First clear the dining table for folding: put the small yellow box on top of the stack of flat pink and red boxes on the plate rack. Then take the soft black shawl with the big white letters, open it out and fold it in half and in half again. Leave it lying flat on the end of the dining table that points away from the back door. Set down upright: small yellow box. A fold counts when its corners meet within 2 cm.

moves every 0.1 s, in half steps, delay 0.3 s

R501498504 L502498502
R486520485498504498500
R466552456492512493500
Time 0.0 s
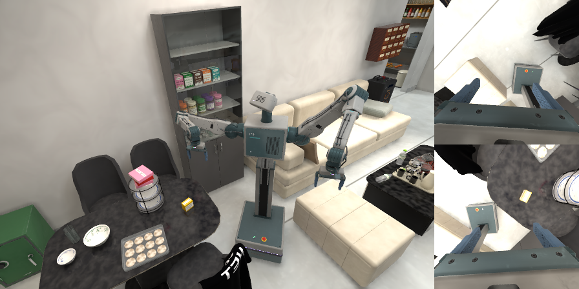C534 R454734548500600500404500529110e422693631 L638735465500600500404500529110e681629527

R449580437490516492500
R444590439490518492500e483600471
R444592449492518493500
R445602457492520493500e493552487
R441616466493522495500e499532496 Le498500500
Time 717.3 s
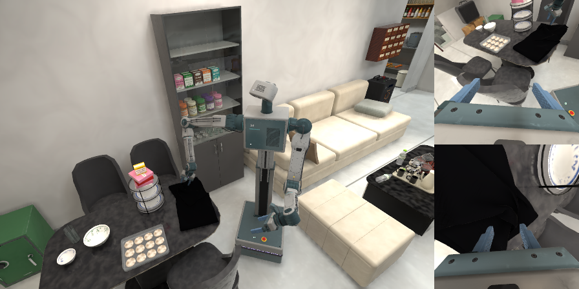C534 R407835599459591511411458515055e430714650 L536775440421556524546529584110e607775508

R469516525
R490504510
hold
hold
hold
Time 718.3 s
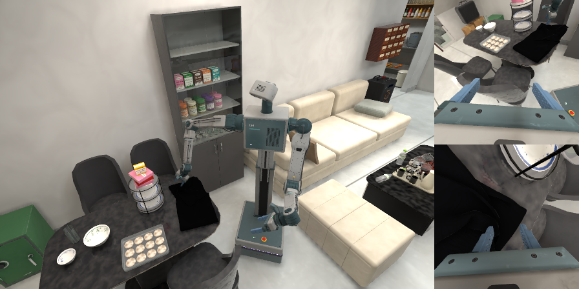C534 R392842608452587510421453540055e436723655 L536775440421556524546529584110e607774507

R471488496493498469500
R459488499494500473500
R460498503496502472500
R470510504495500468500
R494522499493498467500
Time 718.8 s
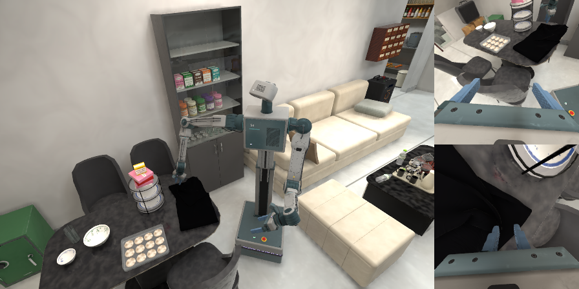C534 R390842608472596507412472538031e429713648 L536775440421556524546529584110e607774507

R512526491489496468500
R518518490491496477500
hold
hold
R504496501
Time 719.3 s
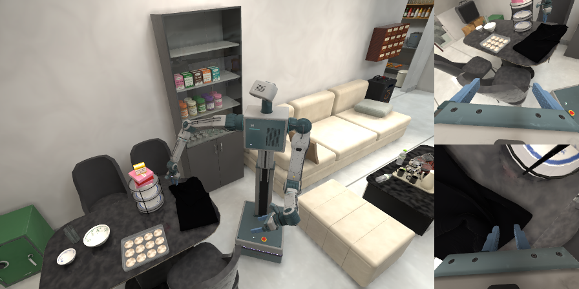C534 R385845608495600502408494539031e432723649 L536775440421556524546529584110e607775508

hold
hold
hold
L502500502
Re493496497 L502506502e498506498
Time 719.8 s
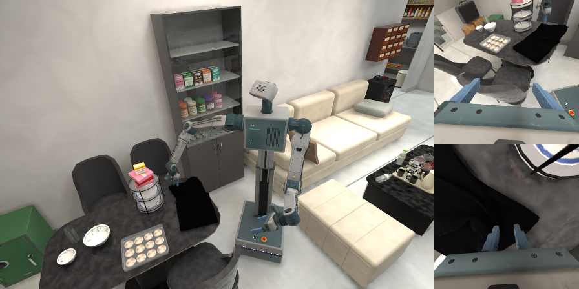C534 R386846607500600500407500538031e433726649 L536775440421556524546529584110e607774507

R502494502e487488495 L502514502e498516498
Re477480489 L502524502e498526498
Re471472480 L502530502e500532498
R502496500e467466470 L502534502e500536498
Re465462461 L504532501e500534498
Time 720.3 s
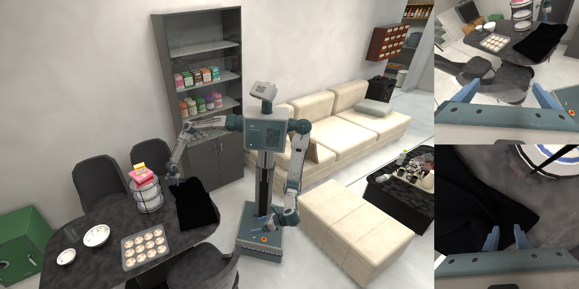C534 R386846607500600500407500537031e432725649 L536777440421556524546529584110e607776508

Re466464456 L504526501e500530498
R502496502e474472459 L504518501e500520498
Re486484474 L502510502
R505496503 L502502502
hold
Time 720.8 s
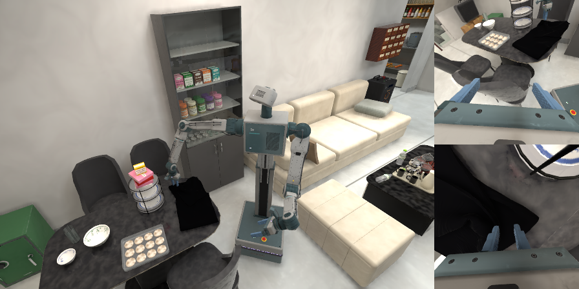C534 R386846607500600500407500538031e425717642 L536783440421556524546529584110e607783508

hold
hold
hold
R500494508495506489494
R499496513493510477500
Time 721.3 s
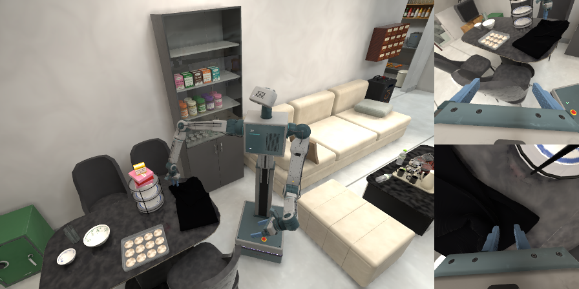C534 R386846607500600500407500538031e423715638 L536785440421556524546529584110e607785507

R503496512487514468500
R508498507483514467500
R510496500479512468500
R511496494477512468500
R510494490475512471500
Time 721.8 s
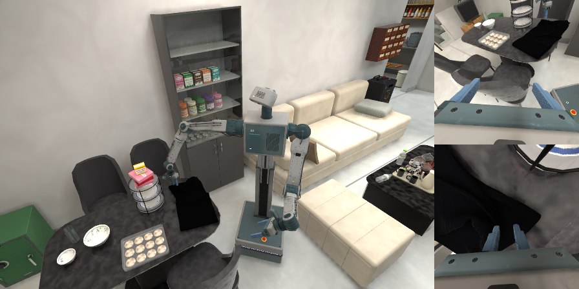C534 R385846608513599495411514543025e426721643 L536785440421556524546529584110e607785507

R508496492477512470500
R509500496477512470500
R509504496479514468500
R511510495481514467500
R513518495483514469500
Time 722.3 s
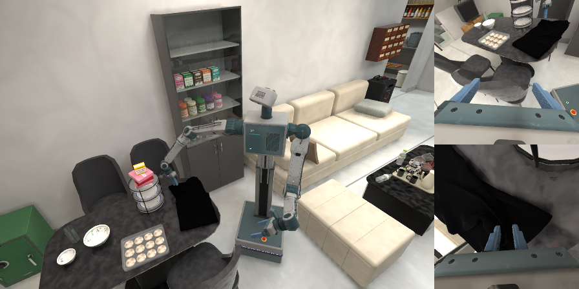C534 R387846607535591477421541546025e432736646 L536785440421556524546529584110e607785507

R513532495489510478500
R511542495493506487500
R509532496499502494500
R508516498
R504500501502500500500
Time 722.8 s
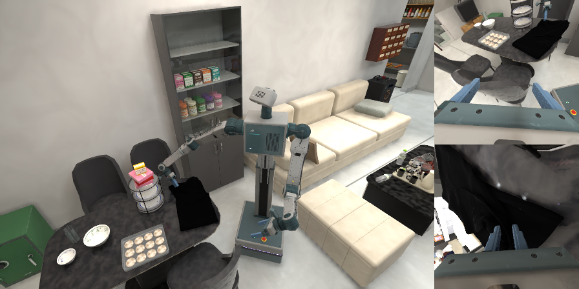C534 R388851606550578462437563546025e436756635 L536785440421556524546529584110e607785507

hold
R503496503
hold
hold
R504496499
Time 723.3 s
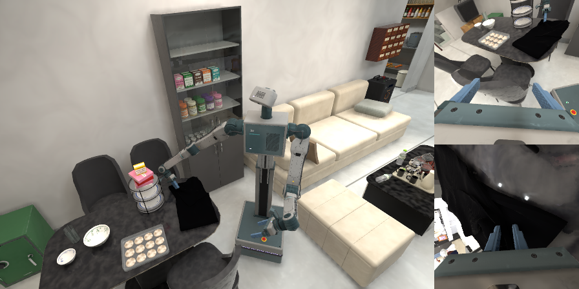C534 R389854605552576461439565546025e436762624 L536785440421556524546529584110e607785507

hold
hold
R500492502504498507500
R506490499506496511497
R513490495512490518500
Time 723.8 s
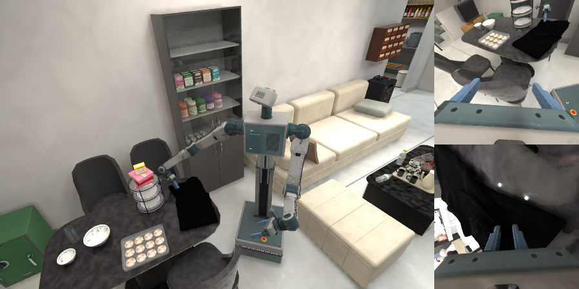C534 R389854605551577461439564546025e436762624 L536785440421556524546529584110e607785507

R519494492515488521496
R517500494515486521500
R511506495512488518500
R505508497507490515500
R502508500506492511500
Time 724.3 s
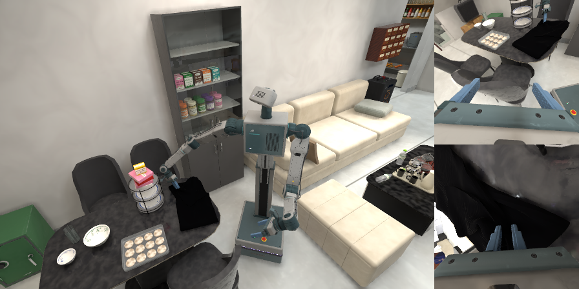C534 R390854604545585470430553547021e437755638 L536785440421556524546529584110e607785507

R502504502504496507500
hold
hold
hold
hold
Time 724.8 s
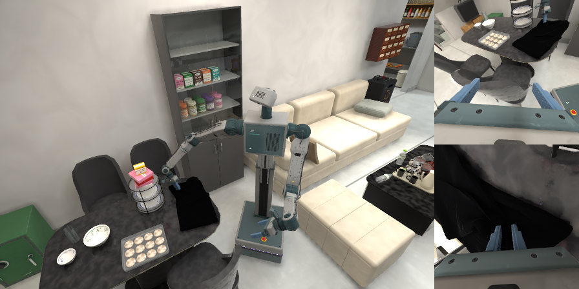C534 R391856604538590478422544545021e437751643 L536785440421556524546529584110e607784507

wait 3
R504498501
hold
hold
R500482500501496504500
R498470502504490509500
R502466508508480517500
R507474515511476522500
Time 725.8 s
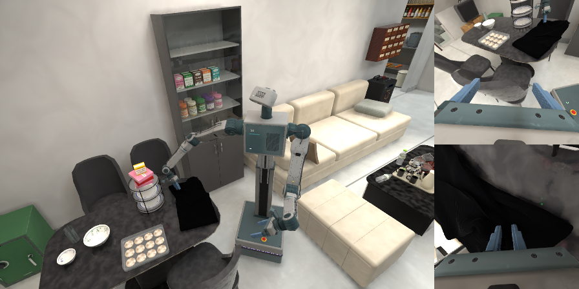C534 R391856604538590478422544545021e437751643 L536785440421556524546529584110e607785507

R509482514508480519500
hold
hold
hold
hold
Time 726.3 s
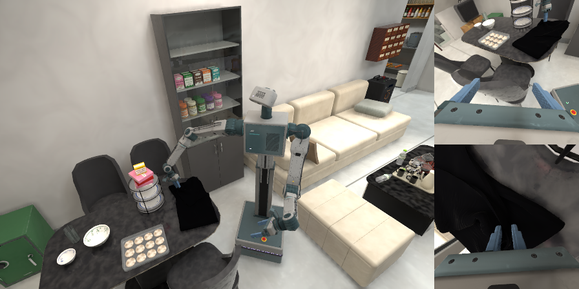C534 R392851605530595487413532537021e433738647 L536785440421556524546529584110e607785507

R506504499504490507503
R508510498505482513500
R508516498506478517500
R504520501505484515500
R502522502503490512500
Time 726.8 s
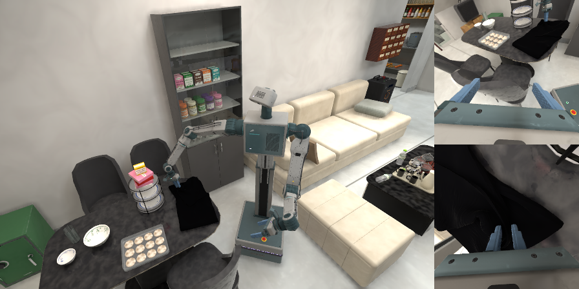C534 R392851606528595489411530535021e433737647 L536785440421556524546529584110e607785507

R502520502502496508500
R502512502
hold
R502500502500500502497
R502500502500500500496
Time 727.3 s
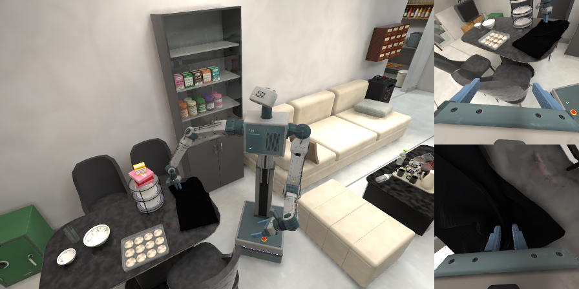C534 R392856605520598494405520525024e434740648 L536785440421556524546529584110e607785507

R500500502500500500509
hold
hold
hold
hold
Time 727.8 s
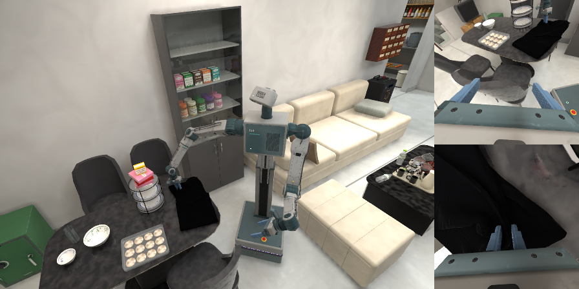C534 R392857605519598495405520525020e435741648 L536785440421556524546529584110e607785507

hold
hold
R504500501500500502490
R504500501500500502490
R506500501500500502490
R508500500500500500500
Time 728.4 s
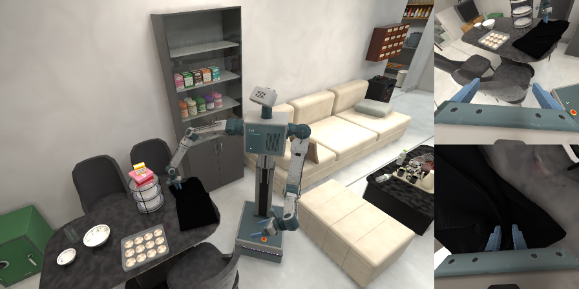C534 R392857605519598495405520525023e435741648 L536785440421556524546529584110e607785507

hold
R505500503500500500494
R503502503500500500494
hold
hold
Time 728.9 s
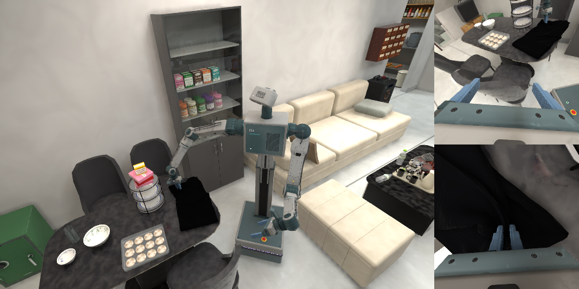C534 R393857605519598495405519525006e435740648 L536785440421556524546529584110e607785507

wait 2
R501486504
R501474504
R503474503
hold
R504490501500500500495
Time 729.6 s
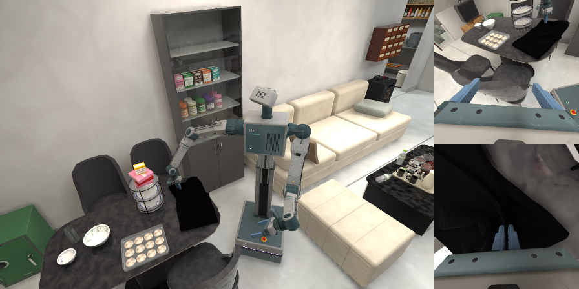C534 R393856605519598495405520525006e435740648 L536785440421556524546529584110e607785507

hold
hold
hold
hold
hold
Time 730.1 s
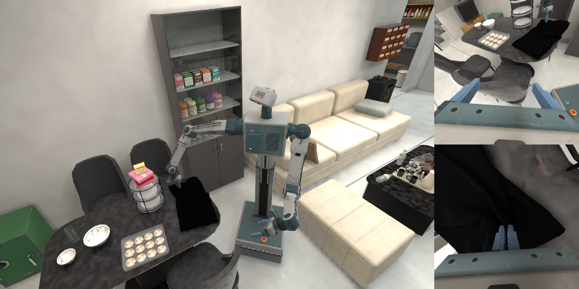C534 R393853605519598495405519525005e432734648 L536785440421556524546529584110e607785507

hold
R495486505498510498500
R488474509497520495500
R480466513496528493500
R481468514496530493500
R477474515494532493500
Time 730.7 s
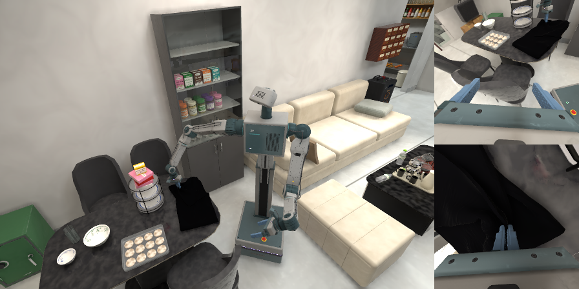C534 R393853605519598495405520526003e432734648 L536785440421556524546529584110e607785507

R475478518494532493500
R473482518492532493500
R473484518492532493500
R473488518493532495500
R473490518491532496500
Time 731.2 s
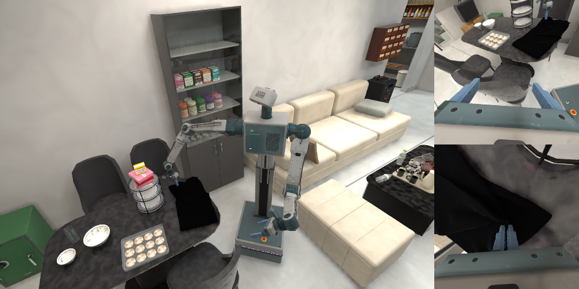C534 R388848608522597487415526545003e429728647 L536785440421556524546529584110e607785507

R474492520491532498500
R474494520491532498500
R472496521491532498500
R476496520491530498500
R483496514494520499500
